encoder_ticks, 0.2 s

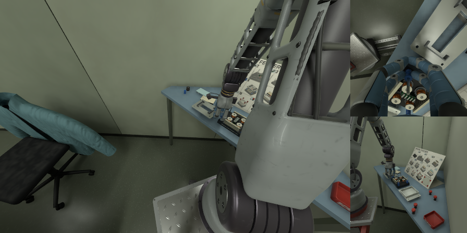R joints 29 23 127 0 30 1, 666 -206 49, -2 1 -100, 86 -51 -2, 0, tips 18 -5 146, 18 6 147, -18 13 146, -18 -14 146. Torso joints 355. Base. Camera 307 166 527, 66 -21 -73, -30 -95 0
2382,2312,3499,2045,2392,2062,0,18,-5,146,18,6,147,-18,13,146,-18,-14,146,355,0,0,2048

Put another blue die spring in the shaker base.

2382,2316,3499,2045,2387,2062,0,18,4,142,18,-9,140,-18,2,141,-18,-3,141,355,0,0,2048
